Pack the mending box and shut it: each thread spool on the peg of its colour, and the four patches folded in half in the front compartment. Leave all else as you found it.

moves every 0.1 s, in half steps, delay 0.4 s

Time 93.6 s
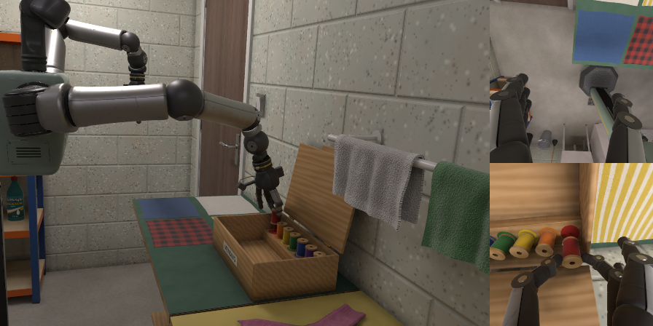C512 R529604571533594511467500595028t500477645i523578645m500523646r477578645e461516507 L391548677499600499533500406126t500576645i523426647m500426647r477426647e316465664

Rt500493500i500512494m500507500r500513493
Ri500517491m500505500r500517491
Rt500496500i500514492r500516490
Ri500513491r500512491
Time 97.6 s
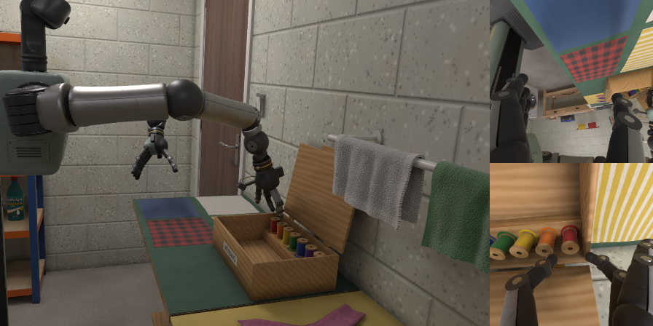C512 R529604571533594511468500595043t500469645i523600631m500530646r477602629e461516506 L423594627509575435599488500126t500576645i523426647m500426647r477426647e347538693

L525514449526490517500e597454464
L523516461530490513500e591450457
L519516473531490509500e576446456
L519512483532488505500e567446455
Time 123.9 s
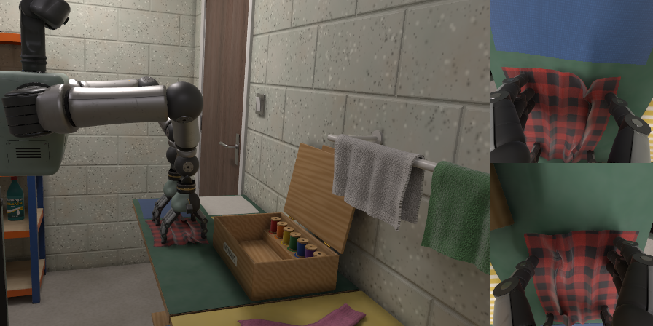C512 R457629570500600500406500466110t500436645i523567646m500564646r477565646e461518507 L443630610500600500594500533112t500564645i523429645m500434646r477433646e404518659

Rm500495501 Lt500484502i500508502m500509502r500509502
Rt500508501m500495501r500496501 Lt500483501i500509502m500509501r500509501
Rt500507501i500496501 L498502500t500487501r500507501
Ri500497501 Lt500491501i500505501m500505501
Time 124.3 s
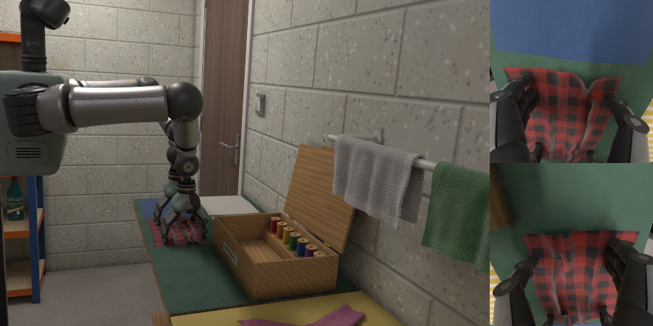C512 R457629570500600500406500467107t500438645i523564647m500564647r477563647e461518507 L443630610500600500594500533109t500562645i523433647m500436647r477436647e404518659

R498502498 Lt500496500i500503500r500502500
Rt500504500i500497500 L498502500t500499500i500502500m500501500r500501500
Rt500502500i500498500m500498500r500499500 Lt500502499i500501500
Rt500501500m500499500 Lt500503499m500500499
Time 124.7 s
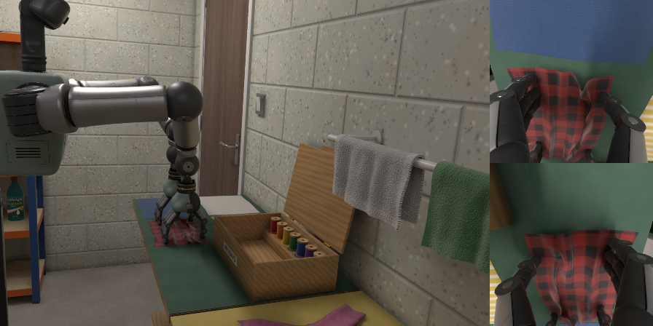C512 R457629570500600500406500467102t500442646i523564647m500561647r477562647e461518507 L443630610500600500594500533093t500552646i523438648m500442647r477441648e404517660

R498500500t500499500 Lt500503499r500500499
Rt500498500i500499500 L500500500t500503499i500500499
Ri500500499m500500499r500500499
hold
R500502500t500498499i500501500
Lt500504500i500503500
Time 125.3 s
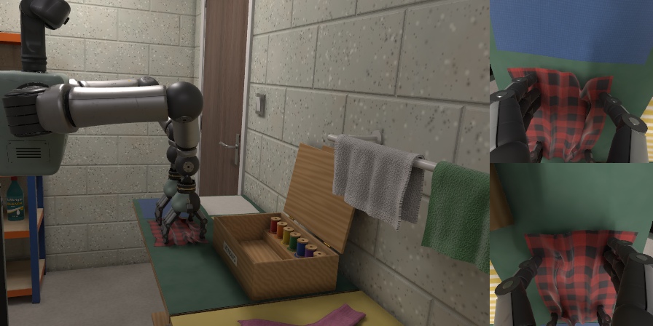C512 R457629570500600500406500467100t500443646i523563647m500561647r477561647e461518507 L443630610500600500594500533095t500555646i523439647m500442647r477442647e404518659

Lt500507500i500499500m500496500r500497500
Ri500499500 Lt500507500m500495500r500496500
Ri500499500 Lm500495500
R496500497t500501500m500499501r500499501 Lt500498500i500502500m500501500r500502500
R496496497t500506501i500496501m500496501r500497501 L496496497t500493500i500506500m500506500r500507500
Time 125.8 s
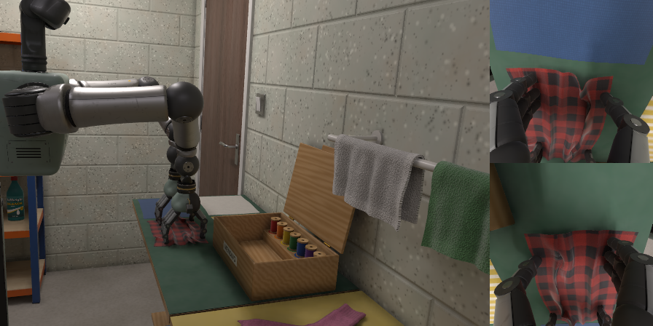C512 R457629570500600500406500467102t500441645i523563647m500561646r477561646e461518507 L443630610500600500594500533098t500557645i523440646m500442647r477442646e404518659

R498492498t500512501i500493501m500493501r500493501 L496492497t500494500i500509500m500510500r500510500
R498490500t500517501i500491501m500491501r500491501 L496490497t500497500i500505500m500505500r500505500
R496492499i500493501m500493501 Li500505500m500505500r500505500
Rt500491499i500501499m500501499r500501499 Li500504500m500504500
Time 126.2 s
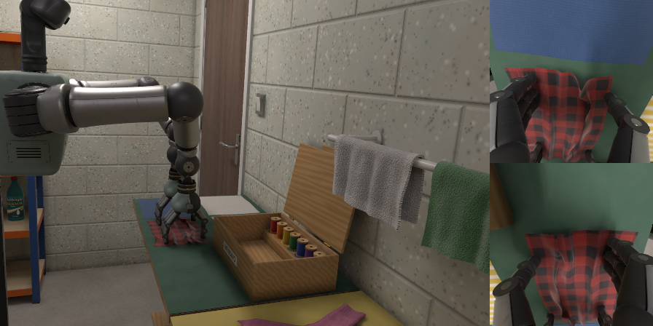C512 R457629570500600500406500467102t500441645i523563647m500560647r477561647e461518507 L443630610500600500594500533105t500561645i523439647m500439647r477440647e404517659

Rt500490499i500500499m500499499r500500499 L498498500t500498500
R498500498t500493499i500499499m500498499r500498499 Lt500496500
R498498500t500500499i500496500 Lt500499500
R498500500i500496500 L498500498t500496500i500503500m500503500r500503500
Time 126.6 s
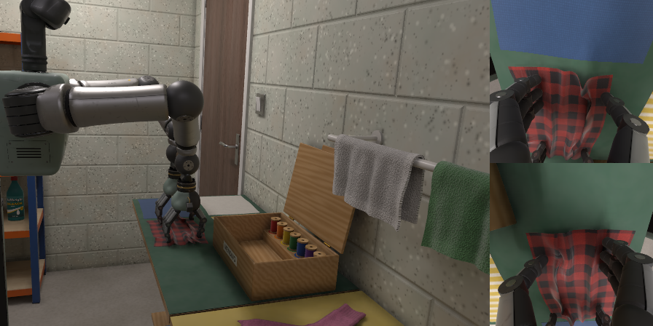C512 R457628570500600500406500467079t500456646i523554648m500552648r477553648e461517507 L443628610500600500594500533093t500557645i523447646m500447647r477448646e404517660

R498502500t500506500i500498500m500497500r500497500 L498504498t500498500i500501500m500501500r500501500
R498506498t500498500i500501500m500499500r500499500 L498506500i500499500m500499500r500499500
R498506498t500498500i500500499r500499500 L498506500t500498500i500499500m500499500r500499500
R498506500t500498500i500498500m500501500 L498506500
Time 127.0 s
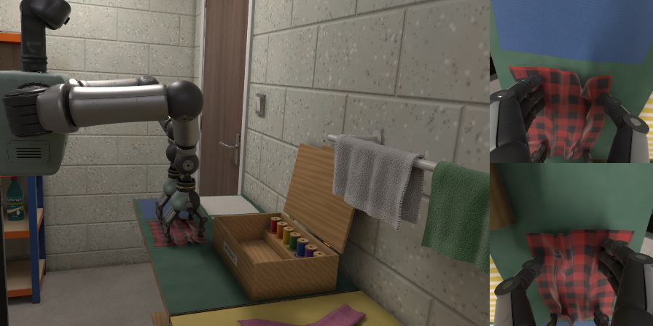C512 R457628570500600500406500467085t500448645i523553647m500551647r477551646e461517507 L443628610500600500594500533088t500555645i523450646m500450647r477450646e404517660

R498506500i500498500 L498506500
R498506500
Ri500497500r500501500
L498506500
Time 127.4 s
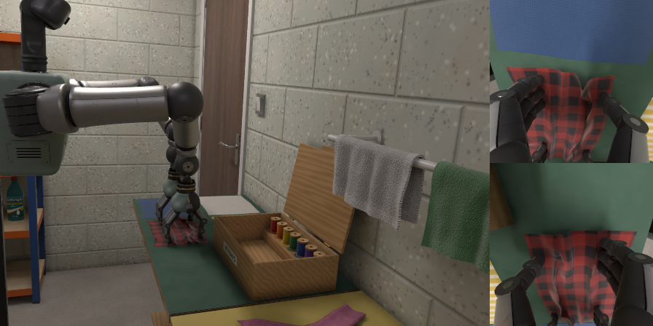C512 R457629570500600500406500467085t500447645i523552646m500550646r477550646e461518507 L443630610500600500594500533086t500553645i523450646m500450647r477450646e404518660

Rm500502500
Rt500501499
Ri500497501
Li500500501
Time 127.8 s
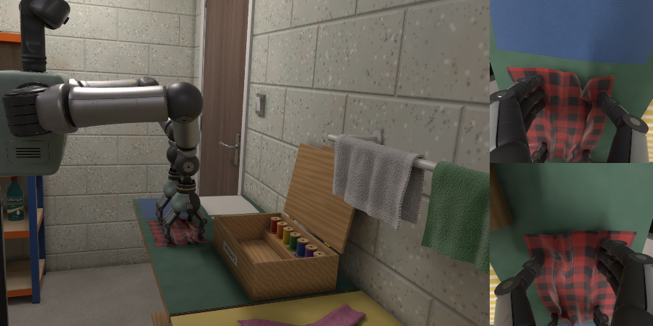C512 R457629570499600500406499466085t500447645i523552646m500550646r477550646e461518507 L443630610499600500594501533085t500552645i523449646m500450646r477450646e404518659

Ri500496501m500502501r500501501
hold
Lt500500499
R498506500500500500500i500496500m500503500 L498506500500500500500
hold
R498504500500500500500t500499501 L496504499500500500500r500500501
hold
Ri500499500
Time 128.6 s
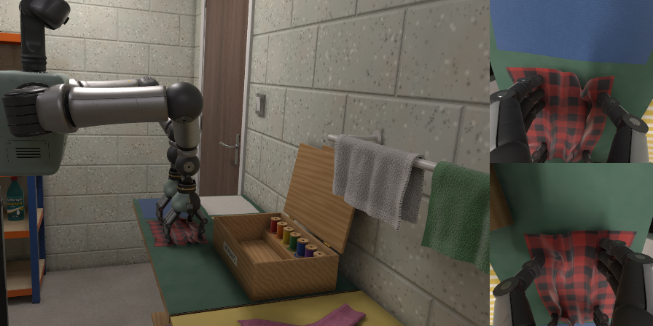C512 R457629570499600499406498466084t500448644i523551647m500550647r477550647e461518507 L443630610499600500594501533085t500552645i523449647m500450646r477450646e404518659

Ri500502500m500499500 L498506500t500500501r500499500
Rr500500499
R498506500t500498500
Rm500499500
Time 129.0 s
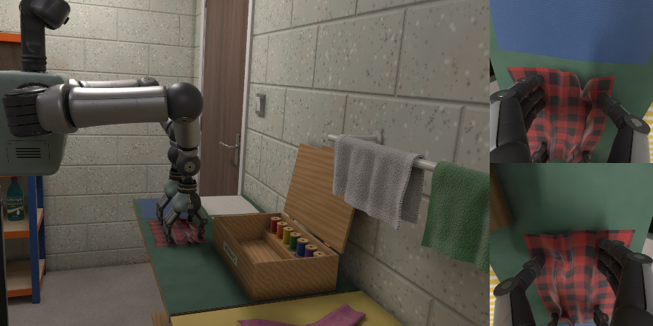C512 R457629570498600499406498466086t500449645i523548647m500552647r477551647e461518507 L443630610498600500594502533085t500552644i523450647m500450647r477450647e405518659

Ri500502500 Li500501500
hold
Rt500498500m500499500
Ri500503500m500498500
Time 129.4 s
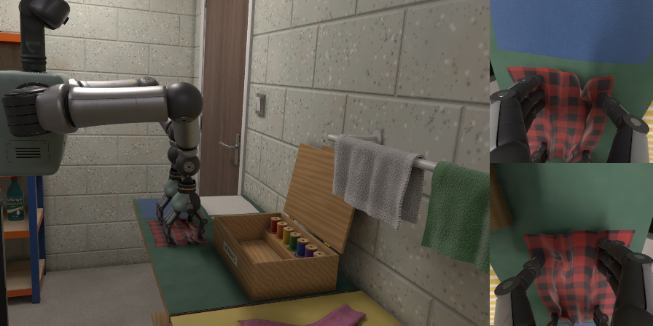C512 R457629570499600499406499466085t500448645i523549647m500551647r477550646e461518507 L443630610498600500594502533085t500552645i523449647m500450647r477449647e405518659

Rt500497500i500504500m500499500 Lt500502500i500500499m500499500r500499500
R500506500t500493500i500508500m500503500r500504501 L498506500t500506500i500496500m500495500r500495500
R502506500t500488499i500513499m500508499r500508500 L502506500t500511500i500491500m500492500r500490500
R504506501t500483499i500517499m500511500r500510500 L504506501t500516499i500489500m500488500r500485499
R506506501t500481498i500517498m500512500r500513499 L504506501t500519498i500486499m500487499r500480498
R508504501t500478496i500510499m500510500r500514499 L502506500t500520496i500487499m500489500r500478497
R506504501t500482496i500505500m500509500r500515499 L506506503t500517497m500492500r500486498
R508504501500500500500t500487497i500501501 L506504503i500495500m500495500r500498500
R504504503t500495499r500502500 L504504501500500500500t500504499m500497500r500504502
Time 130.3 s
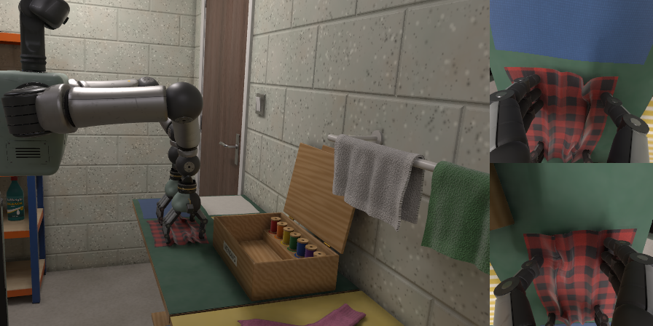C512 R458629570499600500406499466102t500440645i523563646m500560647r477557647e461518508 L444630610498600500594502533103t500560645i523440647m500440647r477442647e405518659

R502504500t500501501r500498501 L502504500t500500501
R502504500t500505502r500496501 L502504500t500498501i500500501r500503501
R504504501500500498500t500505503i500497501 L504504501t500497502r500503501
R506506501t500506503 L504506501t500497502i500502501r500504501
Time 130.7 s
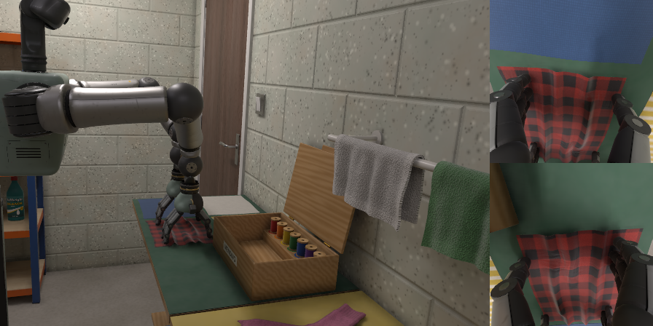C512 R460629571498600500406498466126t500422642i523572646m500571646r477574646e461518508 L446630611498600500594502533126t500576643i523429646m500429646r477425645e405518658

R508506503t500506503i500497502r500496501 L506506501t500497502m500502501
R508506503t500506503i500496502 L508506503t500497501
Rm500497501 Li500504501m500503501r500504501
R502506500500500500500r500497501
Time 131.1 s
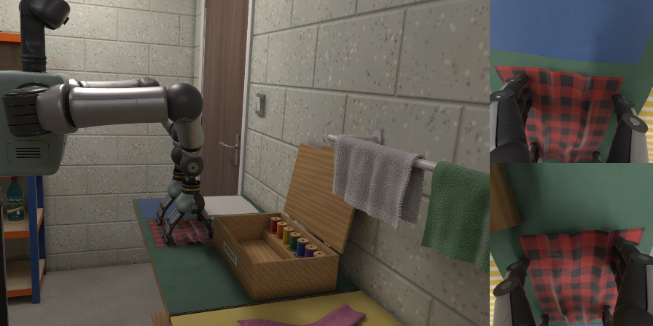C512 R460629571499600499406498466126t500424643i523572646m500573646r477572646e461519508 L446630611499600500594501533126t500575644i523427646m500427646r477427646e405518658

Ri500495501m500496501 L502508500500500500500i500504501r500503501
Ri500495502r500497502 Lm500504501
L500506500
Rt500502500m500497501 Li500504502r500503502
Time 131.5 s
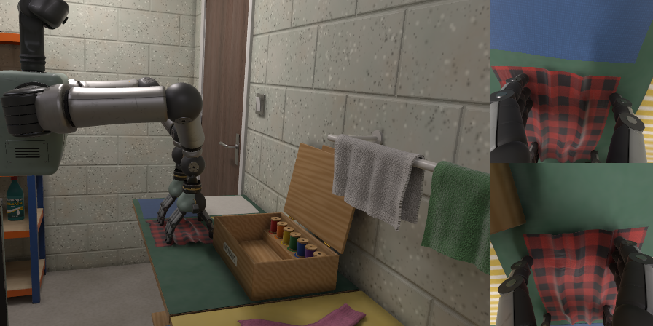C512 R462629572500600500406500467126t500429646i523572646m500572646r477571646e461518509 L447630612499600500594501533126t500572645i523428646m500428646r477429646e405518658

Ri500495501r500497501 Li500504502m500504502
Rt500501500
Rm500498501 Lt500501500i500505501m500504501
R500504500 L502504500m500504501r500503501
R500498500t500501500 L502498502
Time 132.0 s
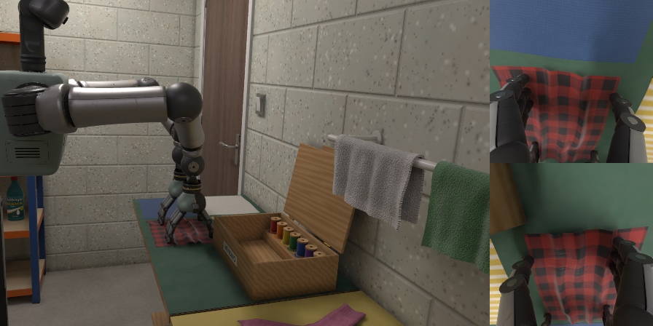C512 R462629572500600500406500467123t500429646i523571647m500570647r477571647e461518509 L447630612499600500594501533125t500571645i523428646m500429646r477429647e405518658

R502490500t500500499 L504490503
R502482498i500499500m500499500r500498500 L504482503500500498500i500501500m500501500r500501500
R504480501i500502499m500501499r500501499 L508480501i500498499m500498499r500499499
R506486501t500498500i500503499m500502499r500502499 L511486504i500497499r500498499
R508492503r500503499 L513492504r500498499
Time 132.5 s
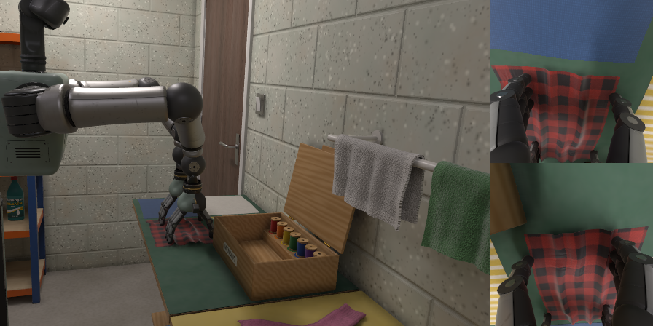C512 R462629572499600500406499467122t500430645i523568647m500569647r477569647e461518509 L448630612499600500594501533123t500572645i523432647m500432647r477431648e405518658

R508496503i500502500 L513496504i500498500
L508498503m500499500
R502498500
L498498500
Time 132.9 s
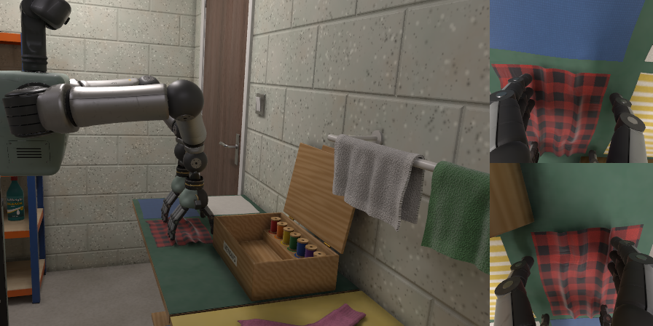C512 R463626572499600500406499467124t500428645i523569647m500570647r477569647e461516508 L450627613500600500594500533124t500572645i523431647m500431647r477431647e405516658

hold
Lt500498500i500502500m500502500r500502500
Lt500499500i500501500m500501500
Lt500485505m500501500
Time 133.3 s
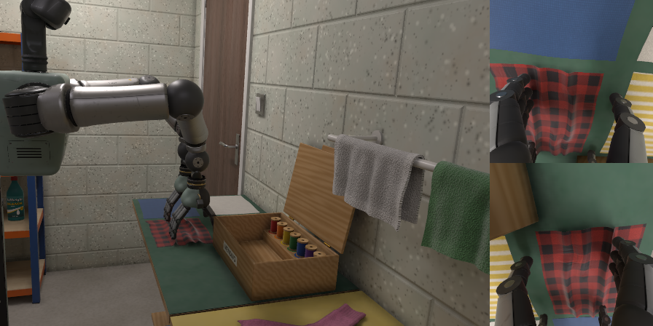C512 R465625573499600500406499467125t500427645i523571647m500570647r477570646e460516509 L452626613500600500594500533125t500572645i523429647m500429647r477430647e405516658

Lt500485505i500501500m500502500r500502500
Lt500485505r500502500
Lt500485504r500502500
Lt500484503i500501500m500502500r500502500
Lt500484502i500502500m500502500r500502500
Lt500484502m500502500r500503500
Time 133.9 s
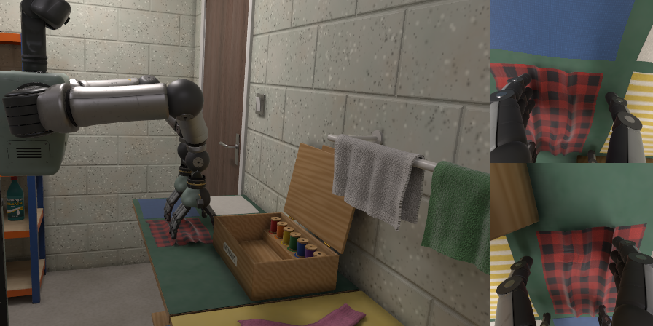C512 R465625573499600500406499467125t500427645i523571647m500570647r477570646e460516509 L452626613500600500594500533111t500561649i523431647m500432647r477433647e405516658

Lt500484501i500502500m500502500
Lt500484500i500502500m500502500
Lt500487500m500502500
Lt500491499i500502500
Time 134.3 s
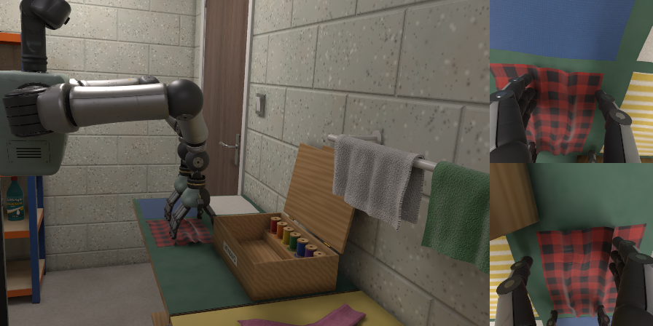C512 R465625573499600500406499467125t500427645i523571647m500570647r477570646e460516509 L452626613500600500594500533092t500544653i523433647m500435647r477436647e405516658

Rt500503500i500498500m500497500r500497500 Lt500494499
Rt500502500i500499499m500498500r500498500 Lt500496499i500502500
Rt500515505i500499500m500498500r500498500 Lt500496499
Rt500515505i500498500m500497500r500497500 Lt500496499
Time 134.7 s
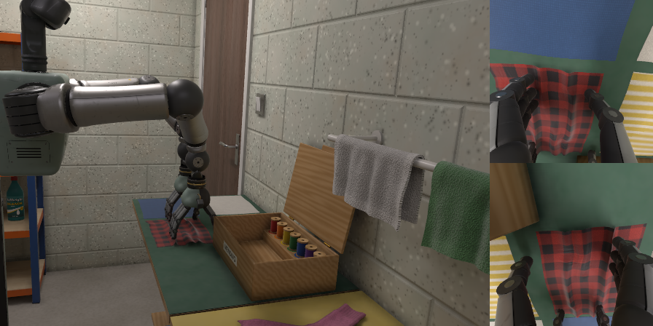C512 R465625573499600500406499467125t500427645i523571647m500570647r477570646e460516509 L452626613500600500594500533074t500528653i523436647m500437647r477438647e405516658

Rt500515504i500497500 Lt500496499
Rt500515503m500497500r500497500 Lt500496499
Rt500516503i500497500m500497500r500497500 Lt500496498
Rt500516502i500497500
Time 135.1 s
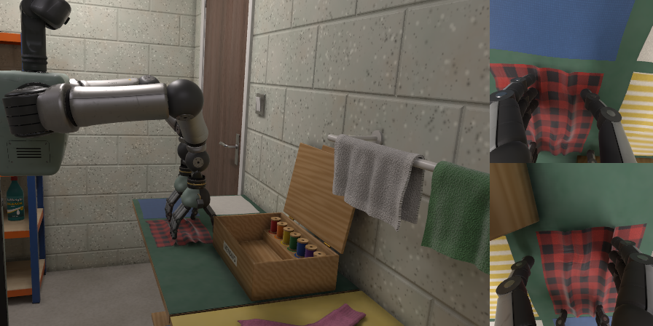C512 R465625573499600500406499467115t500434647i523569646m500567647r477568647e460516509 L452626613500600500594500533069t500523652i523438647m500437647r477438647e405516658

Rt500516501i500497500 Lt500497498
Rt500516500 Lt500496498
Rt500516500 Lt500496498
Rt500516499 Lt500496498
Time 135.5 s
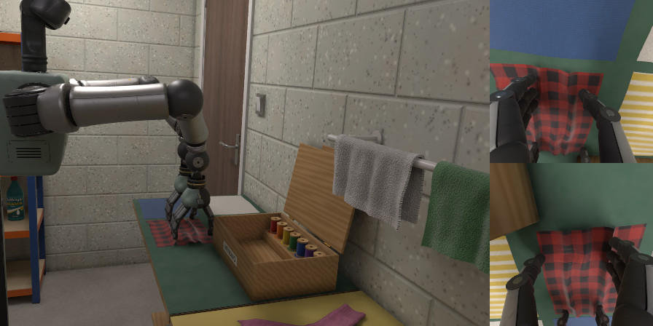C512 R465625573499600500406499467094t500451651i523565647m500563647r477563647e460516509 L452626613500600500594500533064t500519651i523438647m500437647r477438647e405516658

Rt500515498 Lt500496498
Rt500511498 Lt500496498
R498500498t500508498 L498500498t500496498
R498502498t500506498 L498502498t500497498
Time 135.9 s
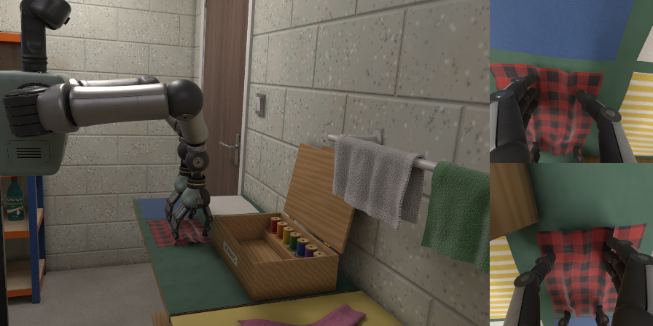C512 R465625573499600500406499467076t500469652i523563647m500562647r477563647e460516509 L452626613500600500594500533060t500515649i523438647m500437647r477438647e405516658

R498504500t500505498 L498504500
R498504500t500505498 L498504500
R496504499t500505497 L498504500
R498504498t500504497 L498504500
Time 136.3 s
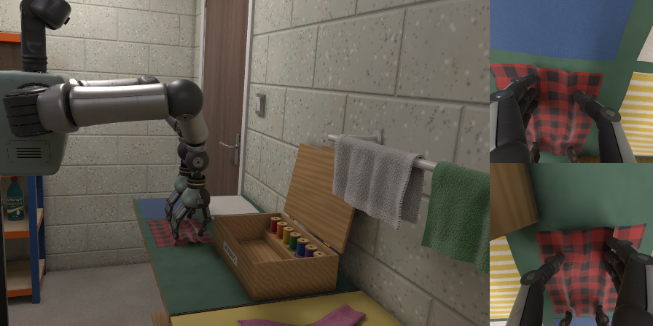C512 R465626573499600500406499467063t500481650i523563647m500562647r477563647e461516509 L452627613500600500594500533056t500511646i523438647m500437647r477438647e405516658

R498504498t500504497 L498504498
R498504498 L498504498
L498504500
R498502500 L498502500
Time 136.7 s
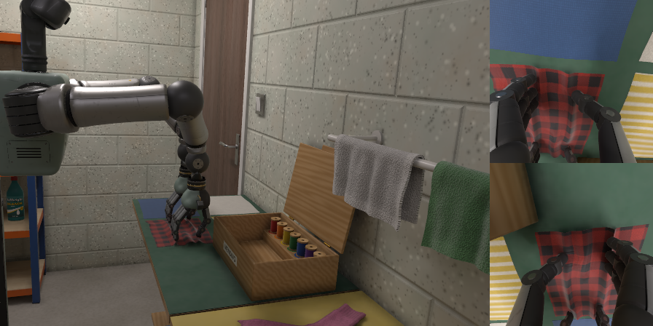C512 R464627573499600500406499467058t500487647i523563647m500562647r477563647e461517509 L452628613500600500594500533054t500509645i523438647m500437647r477438647e406517658

R498500500 L498502500
R498502500 L498504498
L498504498
R498504498 L498504500
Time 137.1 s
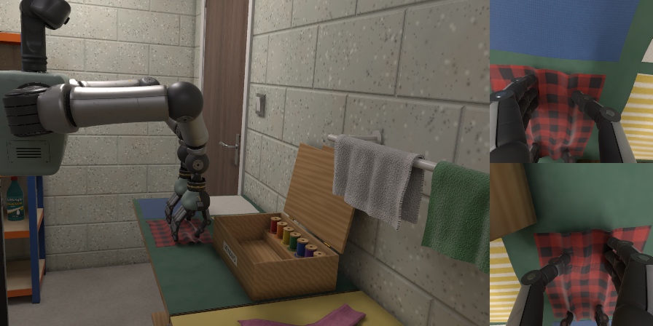C512 R465628573499600500406499467055t500490645i523563646m500563647r477563647e461518509 L452629613500600500594500533054t500509645i523438647m500437647r477438647e406518657

hold
hold
hold
hold
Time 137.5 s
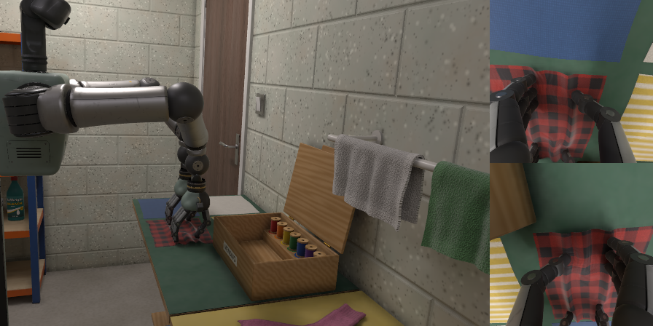C512 R465628573499600500406499467055t500490645i523563646m500563647r477563647e461518509 L452630613500600500594500533054t500509645i523438647m500437647r477438647e406518657

R498500500
R498502500 L496504499
hold
R498504500
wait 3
Li500506501m500507501r500507501
Li500510502m500510502r500510502
Lm500510502r500510502
Li500510501m500510501r500510501
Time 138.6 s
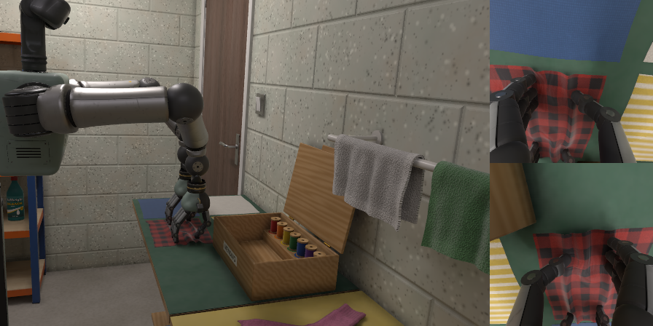C512 R465629573500600500406500467054t500491644i523563646m500563647r477563647e461519509 L452630613500600500594500533053t500509645i523438647m500438647r477439647e406519657

Li500510501m500510501r500510501
Li500510501m500510501r500510501
Li500510501m500510501r500510501
Li500510501
Lm500509500
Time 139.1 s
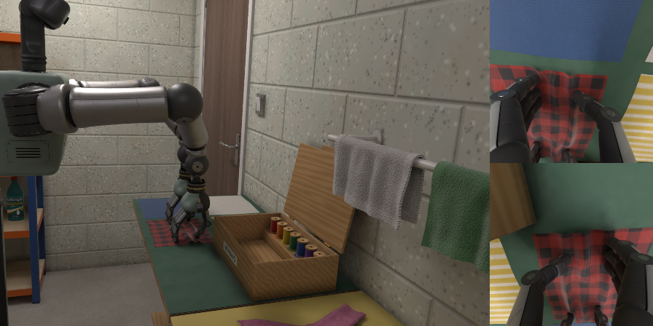C512 R465629573500600500406500467054t500491644i523563646m500563647r477563647e461519509 L452630613499600500594501533047t500510645i523445648m500446648r477446648e406519657

Lr500508500
Li500508500m500508500
Lm500507500
Rm500498500 Lm500507500r500507500
Ri500490502m500490502r500490502 Li500508500
Li500508500m500507500
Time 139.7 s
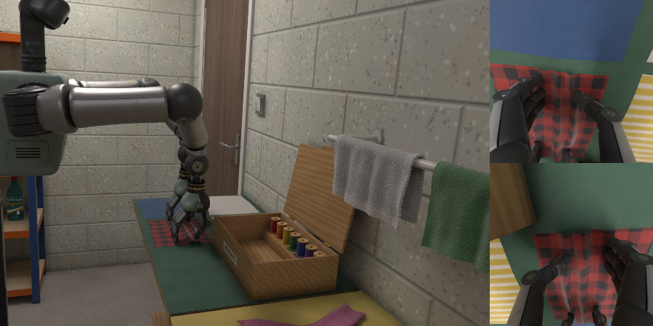C512 R465629573500600500406500467054t500491644i523563646m500563647r477563647e461519509 L451630613498600499594502533041t500510645i523448648m500452648r477450648e406519657

Ri500490502m500490502r500490502 Lr500507500
Ri500490501m500490501r500490501 Li500507500
R500504500i500490501m500490501r500490501 Li500507500
Ri500490501m500490501r500490501
Ri500491501m500491501r500491501 Li500507499m500506499r500506499
